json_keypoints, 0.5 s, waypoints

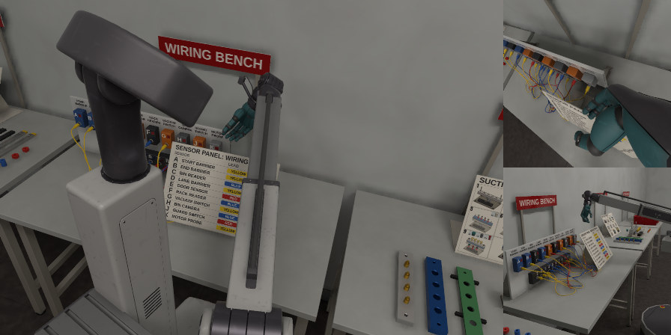R 619 501 354, -81 26 -52, 58 38 -72, 33, tips 15 23 122, 21 72 123, 4 71 123, -13 72 119, -28 74 108. Base. Camera -317 -215 1047, 69 44 -58, 57 -82 6
{"arm": {"points": [716.2, 469.2, 416.7, 603.1, 490.6, 373.5, 634.1, 510.8, 335.1], "thumb": [15.2, 23.2, 121.8], "index": [21.2, 71.6, 123.1], "middle": [4.0, 71.5, 123.0], "ring": [-12.9, 72.0, 119.0], "little": [-27.9, 73.7, 107.8]}, "base": [0.0, 0.0, 0.000]}

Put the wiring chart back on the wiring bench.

{"done": true}
